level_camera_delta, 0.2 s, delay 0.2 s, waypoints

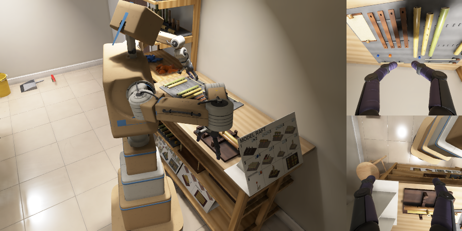R 171 806 813, -3 100 -5, -55 3 83, 126, tips 0 -74 146, 0 74 147. L 156 809 1520, 44 88 18, -55 11 83, 31, tips 0 24 146, 0 -23 146. Base. Camera 1010, 0 60 80, 100 -1 0

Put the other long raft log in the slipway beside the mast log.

R500500499500500500500t500500500i500500500 L500500500500500500499i500500500 B505495534
